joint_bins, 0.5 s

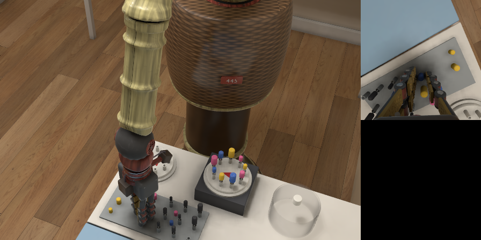R joints 27 48 38 78 2 16 21, 524 -249 29, 1 1 -100, -77 -64 -1, 22. Torso joints 416. Camera 1174 -181 1058, -69 3 -73, 3 100 1

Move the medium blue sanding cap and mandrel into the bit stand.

128 133 120 133 128 126 128 0 128
